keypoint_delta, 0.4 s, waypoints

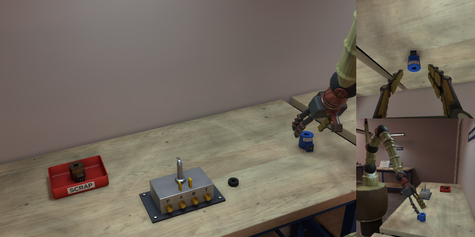R 402 636 1108, -9 81 57, -99 -2 -14, 75. Camera 720, -2 46 89, 100 5 0

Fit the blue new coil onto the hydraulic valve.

R504501500501499501501499503
